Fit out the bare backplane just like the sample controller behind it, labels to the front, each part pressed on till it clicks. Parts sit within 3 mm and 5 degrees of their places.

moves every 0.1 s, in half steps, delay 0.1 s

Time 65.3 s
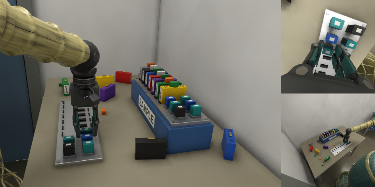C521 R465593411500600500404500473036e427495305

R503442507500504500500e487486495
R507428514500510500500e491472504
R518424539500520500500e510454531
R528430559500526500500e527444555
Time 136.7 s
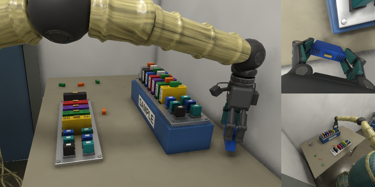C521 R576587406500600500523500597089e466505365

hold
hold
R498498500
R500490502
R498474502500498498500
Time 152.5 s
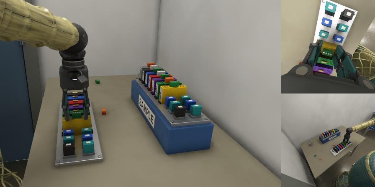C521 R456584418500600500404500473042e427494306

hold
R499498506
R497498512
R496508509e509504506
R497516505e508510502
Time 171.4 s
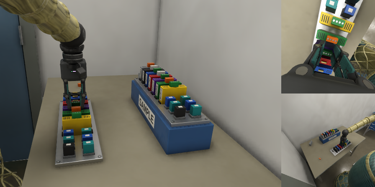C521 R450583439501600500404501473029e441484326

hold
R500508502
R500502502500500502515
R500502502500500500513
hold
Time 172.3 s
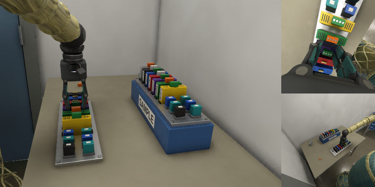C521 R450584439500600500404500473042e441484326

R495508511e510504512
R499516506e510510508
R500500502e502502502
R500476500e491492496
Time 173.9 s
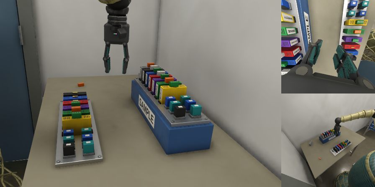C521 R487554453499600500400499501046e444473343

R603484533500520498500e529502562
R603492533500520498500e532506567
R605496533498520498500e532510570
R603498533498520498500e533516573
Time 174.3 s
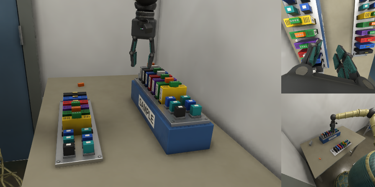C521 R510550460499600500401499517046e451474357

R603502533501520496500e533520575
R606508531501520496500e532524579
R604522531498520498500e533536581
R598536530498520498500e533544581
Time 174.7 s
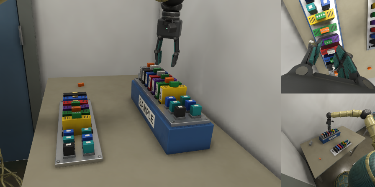C521 R532550467499600500405499531046e458478374

R591554526500518498500e533552575
R581568522501518496500e530558568
R568584519499516496500e527562561
R551598517498514498500e524568550
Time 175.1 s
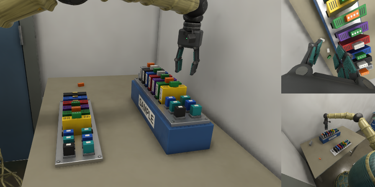C521 R552560473499600500410499545046e465490391

R532604511500510498500
R516602503
R504588499501502496500
R498574500
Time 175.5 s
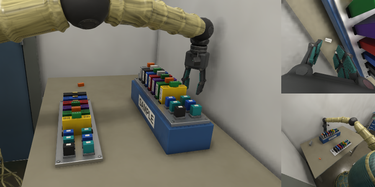C521 R560581476499600500414499551046e470503400

R498550500e507526495
R498530500
R498512498
R498502498
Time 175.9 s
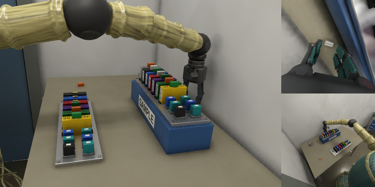C521 R560593476500600500414500551046e471508399

hold
hold
R500512500
R498524500
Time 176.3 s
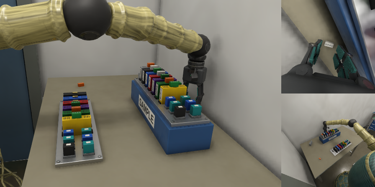C521 R560594475500600500414500551046e471508399

R498532502500498500500
R500530502
R499524504
R500514502
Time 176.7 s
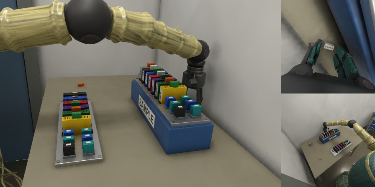C521 R560600475500600500414500551046e472511399

hold
hold
R500498500500500500460
R500500500500500500460
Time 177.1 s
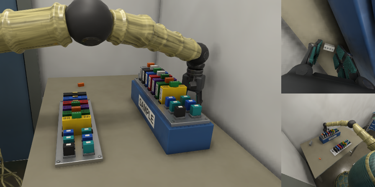C521 R560602476500600500414500551046e472512400

R500500500500500500460
hold
R498498500
R498488500
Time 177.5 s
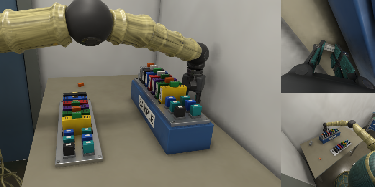C521 R560601475500600500414500551029e472512400

R500470500
R500446500e497478495
R500430500e495472495
R498420500e493464496
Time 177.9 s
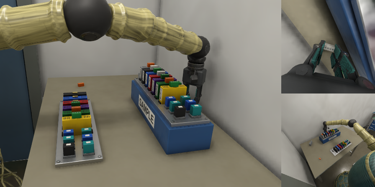C521 R560593475500600500414500551029e471509399

R498418502e490460500
R498432500e493468503
R500450500e495480503
R500476500e498490502
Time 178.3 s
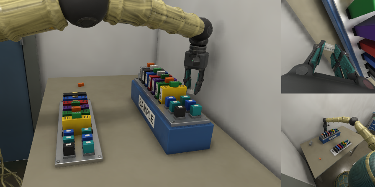C521 R560577475500600501414500551029e469501398

Re500496502
hold
hold
R498482500500498500500
R494462499500496500500
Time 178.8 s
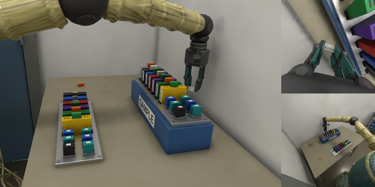C521 R560576475500600500414500551029e469500398

R477438495500494500500e490466479
R455428492498490500500e482452459
R433426487500484500500
R418434484500482502500
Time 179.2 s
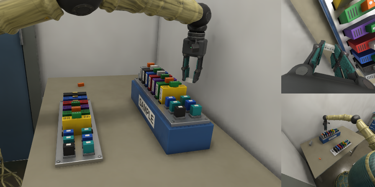C521 R555564474501600500411501546029e466492393

R405450483500480502500e469446428
R398466482500480502500e470458424
R392480478499480504500e469466426
R390490478499480504500e470472430
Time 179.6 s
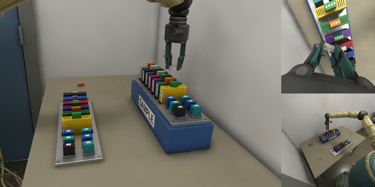C521 R535553470502600500406502533029e460480377

R390498480500480502500e470476432
R389502482500480502500e471480436
R389506484499480504500e472486443
R388510486501480504500e475490447
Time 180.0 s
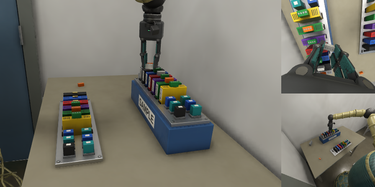C521 R511552465502600500402502519029e453474362

R389514484500480502500e474492449
R387516481500480502500e476494452
R389522482499480504500e479498456
R393526483499480504500e482500461
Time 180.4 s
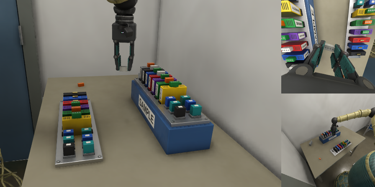C521 R487555461501600500400501504029e447472351

R393532483500480502500e485504466
R393538483500480502500e488506469
R400546482500480502500e493510476
R410550482500482502500e498512481
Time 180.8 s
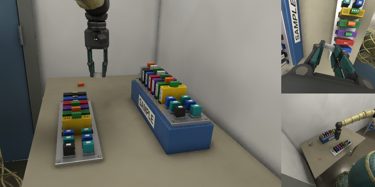C521 R464561457501600500401501488029e443472343

R425554486500484502500e504514491
R442556491500486502500e511516498
R466552495500490502500
R484544497500494502500
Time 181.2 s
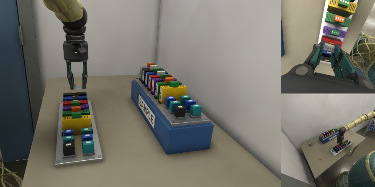C521 R448573454501600500403501476029e444474341

R495532497
R498520500
R502508502
hold
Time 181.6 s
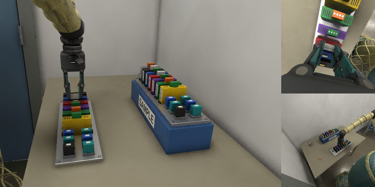C521 R446580453500600500404499474029e446477342

hold
hold
R500502502
R500506502
R500510502
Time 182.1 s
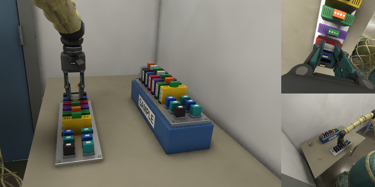C521 R446581454500600500404500474029e446477343

R500512500
R500512500e507512497
R500514502
R500512502
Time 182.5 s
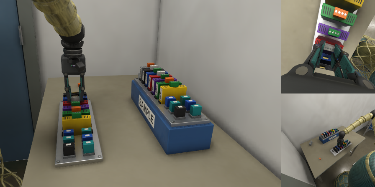C521 R446583454500600499404500474029e447478343

R498514502
R498514502502498500500
hold
R500514500502500500500
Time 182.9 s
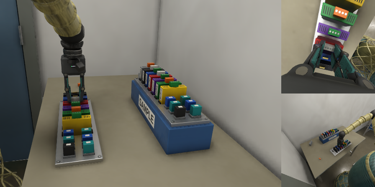C521 R446583454500600499404500473029e448478344

hold
hold
R500508500
R500504500502500500515
R500502500500500500513
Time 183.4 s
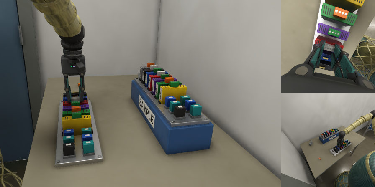C521 R446583454500600500404500473029e448478343

hold
hold
R498500498
R503498488
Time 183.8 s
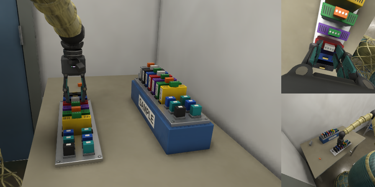C521 R446584454500600500404500473042e448478343

R506498483
R505508487
R501516496
R500498502
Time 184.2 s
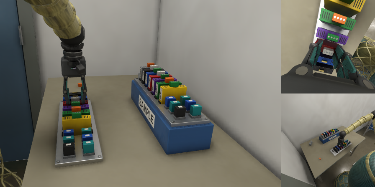C521 R447585451500600500404500473042e447479340

R498474502e492494492
R501446504500504500500e483482484
R509428506500514500500e478472489
R527424518500530500500e481464504
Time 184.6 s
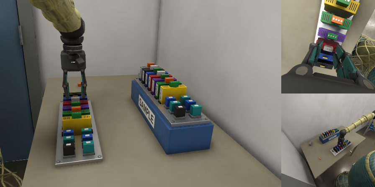C521 R447577451500600500403500476042e445477339

R547428529500544500500e487462520
R570438538500556500500e496464536
R585446543500562500500e503466550
R592456549500562500500e511470562
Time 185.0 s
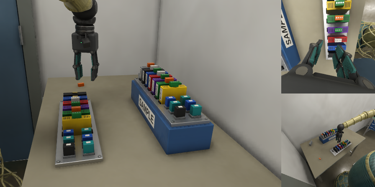C521 R457563456500600500400500506042e442470343

R595464554500562500500e516474569
R597472554500562500500e517478573
R597476554498562498500e516482577
R594480556498562498500e517486580
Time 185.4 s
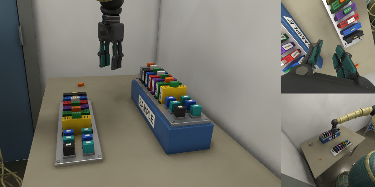C521 R480554469499600500417499556042e445464357

R592484557500562498500e517490582
R596490556500560498500e518496584
R599494554500560498500e520502586
R599496552500562498500e520508588
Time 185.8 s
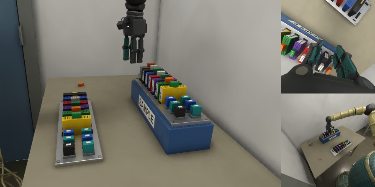C521 R501551481499600500451500587042e449462375

R597498554501564496500e519514590
R597500554499564496500e521522593
R597506552500562498500
R598518550500562498500
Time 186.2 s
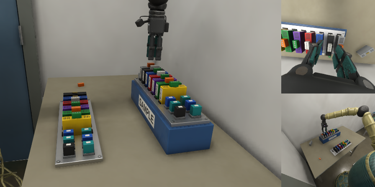C521 R522550493499600500497500600042e453466395

R596534548500562498500
R590552548498560498500e525572593
R580568544498556498500
R568586535499550496500
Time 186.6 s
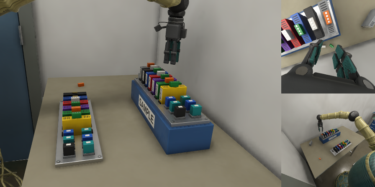C521 R542558504498600500542501591042e458478417

R553594528501544496500
R531602517501534496500
R515604507500522498500e515556516
R504592501500512498500e515546499
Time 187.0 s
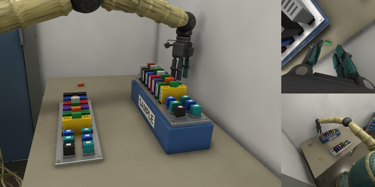C521 R551578509499600500567500575042e462495432

R500574498
R498550498
R498528498
R498514498
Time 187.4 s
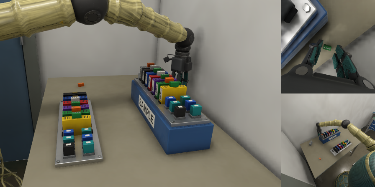C521 R552592509500600500569500572042e465503432

R499504496
R500500498
hold
R500500500500500500496
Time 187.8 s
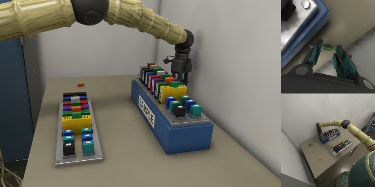C521 R552593509500600500569500572042e465503432

hold
R498500500
R498510502
R499524504
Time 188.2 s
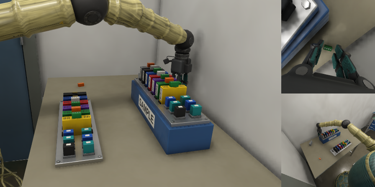C521 R552594509500600500569500572038e465503432

R500532502
R500530502
R498522502
R498514502
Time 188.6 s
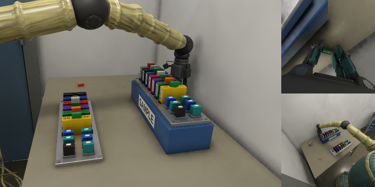C521 R552600509500600500569500572038e465506433

R498508500
hold
hold
R500498500500500500462
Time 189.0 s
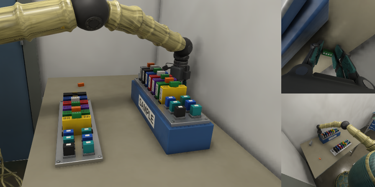C521 R551602509500600500569500572038e465507433

hold
hold
hold
R500498500
R498488500
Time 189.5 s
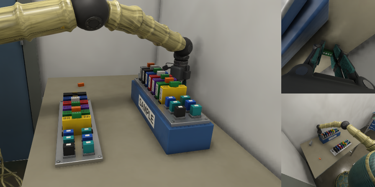C521 R551602509500600500569500572029e465507433

R498472500
R498450500
R498432502e495470495
R497422503e493466494
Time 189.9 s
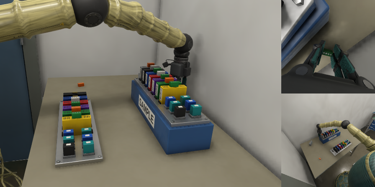C521 R551598509500600500569500572029e465504432

R497426503e490466498
R500438502e492474500
R500458500
R502478500
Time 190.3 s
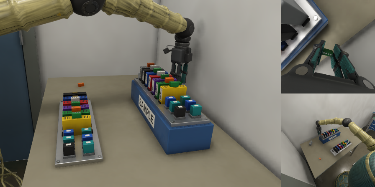C521 R551580509500600500569500572029e463496431

hold
hold
hold
R498484498500496500500
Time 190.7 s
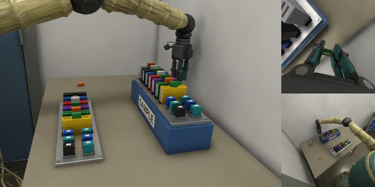C521 R551578510500600500569500572029e462496432

R495466497500490500500
R485444493500482500500
R470432487500472500500
R450424477500458500500e484430441
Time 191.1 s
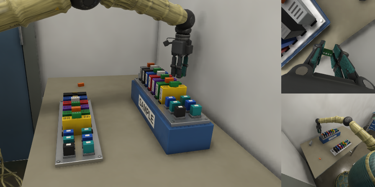C521 R550573509500600500565500576029e461491430

R431428469500448500500e482424422
R418440462500444502500e478426413
R413454458500440502500e478436413
R409470458500438502500e479448411
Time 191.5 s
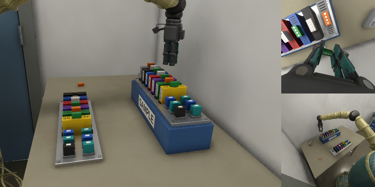C521 R536556502501600500532499595029e457474414

R407482459499436504500e480460414
R401492456497436503500e482470414
R400500453500438502500e482478412
R398504451500438502500e482484412
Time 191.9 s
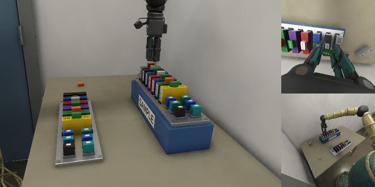C521 R516552493501600500485500599029e452464395

R398504451499438504500e484492417
R400508453500438502500e485496421
R399512455500438502500e486502423
R401514456498438502500e487506430
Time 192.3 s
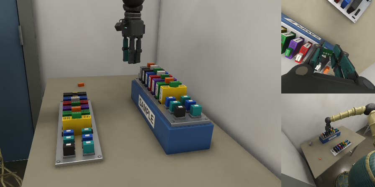C521 R494553482501600501442500581029e448461376

R401518456498438502500e488512434
R403526458499438504500e491516439
R405530459499438504500e492520441
R407536457500438502500e496524446
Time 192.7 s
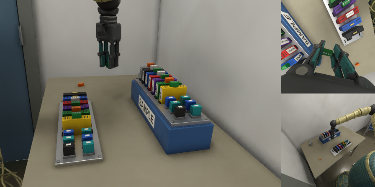C521 R473557473501600500411501546029e445463361

R411542458500440502500e499528451
R421546466500444502500e504528464
R434548473500450502500e506528473
R449548481500460502500e510528484
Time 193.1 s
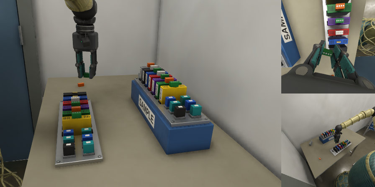C521 R454565464501600501400501503029e445468350

R460546485498466502500e514526493
R475544491498474500500
R487540495500484500500
R494530499500492500500
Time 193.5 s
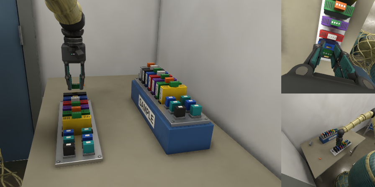C521 R445576460500600500403500476029e447473349

R498518500
R500506502
hold
R500500500
